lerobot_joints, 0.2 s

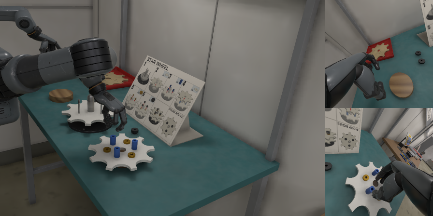R joints 111 89 -111 132 -107 92 -53, 409 -277 980, -1 -1 -100, 41 -91 1, 30, tips 17 23 124, 26 69 125, 6 70 124, -13 40 67. L joints 102 124 -98 124 -91 55 -139, 465 341 1069, 4 -13 -99, -97 -25 0, 21, tips 17 -20 108, 26 -72 109, 6 -44 74, -13 -40 66. Torso joints 636. Base. Camera -216 -1130 1539, 65 64 -41, 72 -68 9
{"right_j1.pos": 110.8, "right_j2.pos": 89.2, "right_j3.pos": -111.5, "right_j4.pos": 132.2, "right_j5.pos": -107.4, "right_j6.pos": 92.5, "right_j7.pos": -52.6, "right_grip.pos": 31, "right_thumb_x.pos": 16.7, "right_thumb_y.pos": 23.3, "right_thumb_z.pos": 123.8, "right_index_x.pos": 25.6, "right_index_y.pos": 69.4, "right_index_z.pos": 124.9, "right_middle_x.pos": 5.6, "right_middle_y.pos": 70.3, "right_middle_z.pos": 124.5, "right_ring_x.pos": -13.1, "right_ring_y.pos": 40.3, "right_ring_z.pos": 67.3, "left_j1.pos": 101.6, "left_j2.pos": 123.6, "left_j3.pos": -97.7, "left_j4.pos": 124.2, "left_j5.pos": -91.4, "left_j6.pos": 54.6, "left_j7.pos": -138.6, "left_grip.pos": 22, "left_thumb_x.pos": 16.9, "left_thumb_y.pos": -20.4, "left_thumb_z.pos": 107.9, "left_index_x.pos": 26.3, "left_index_y.pos": -72.2, "left_index_z.pos": 108.7, "left_middle_x.pos": 5.6, "left_middle_y.pos": -43.5, "left_middle_z.pos": 74.4, "left_ring_x.pos": -13.1, "left_ring_y.pos": -40.0, "left_ring_z.pos": 66.3, "t1.pos": 635.7, "forward.pos": 0.0, "left.pos": 0.0, "turn_left.pos": 0.0}

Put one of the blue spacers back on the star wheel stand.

{"right_j1.pos": 110.0, "right_j2.pos": 88.6, "right_j3.pos": -111.7, "right_j4.pos": 132.0, "right_j5.pos": -108.0, "right_j6.pos": 92.1, "right_j7.pos": -51.6, "right_grip.pos": 32, "right_thumb_x.pos": 16.8, "right_thumb_y.pos": 23.1, "right_thumb_z.pos": 123.9, "right_index_x.pos": 25.7, "right_index_y.pos": 69.7, "right_index_z.pos": 124.9, "right_middle_x.pos": 5.6, "right_middle_y.pos": 70.9, "right_middle_z.pos": 124.7, "right_ring_x.pos": -13.1, "right_ring_y.pos": 40.3, "right_ring_z.pos": 66.3, "left_j1.pos": 101.5, "left_j2.pos": 123.8, "left_j3.pos": -97.7, "left_j4.pos": 124.5, "left_j5.pos": -91.7, "left_j6.pos": 54.6, "left_j7.pos": -138.4, "left_grip.pos": 22, "left_thumb_x.pos": 16.8, "left_thumb_y.pos": -20.4, "left_thumb_z.pos": 108.0, "left_index_x.pos": 25.9, "left_index_y.pos": -72.2, "left_index_z.pos": 108.7, "left_middle_x.pos": 5.6, "left_middle_y.pos": -44.3, "left_middle_z.pos": 73.7, "left_ring_x.pos": -13.2, "left_ring_y.pos": -40.0, "left_ring_z.pos": 66.4, "t1.pos": 635.8, "forward.pos": 0.0, "left.pos": 0.0, "turn_left.pos": 0.0}
